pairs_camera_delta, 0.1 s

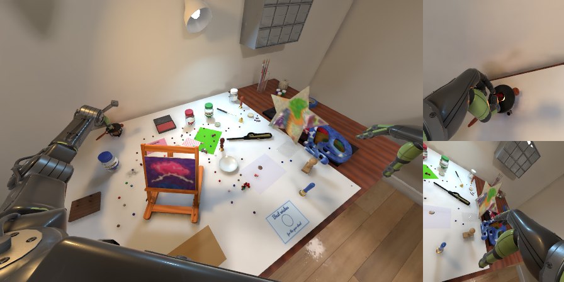R 468 35 405, 1 53 85, -1 -85 53, 96, tips 15 -12 123, 21 106 124, 4 106 125, -13 107 122, -28 104 102. L -562 -84 781, -2 48 88, 75 59 -30, 0, tips 18 -34 106, 19 -54 108, 7 -45 66, -10 -42 59, -22 -40 53. Base. Head 10 48. Camera 592, 0 -67 -74

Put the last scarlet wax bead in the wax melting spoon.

R: position x=+0 y=+0 z=+0 thumb thumb_x=+0 thumb_y=+0 thumb_z=+0 middle middle_x=+0 middle_y=+0 middle_z=+0 ring ring_x=+0 ring_y=+0 ring_z=+0 | L: position x=+2 y=+2 z=+10 rotation rx=+0.0 ry=+0.0 rz=+0.1 grip=+1 thumb thumb_x=+0 thumb_y=-1 thumb_z=-1 index index_x=+1 index_y=+3 index_z=-2 ring ring_x=+0 ring_y=+0 ring_z=+0 little little_x=+1 little_y=+0 little_z=+1 | base forward=+0 left=+0 turn_left=+0.0 | head pan=-0.1 tilt=+0.0
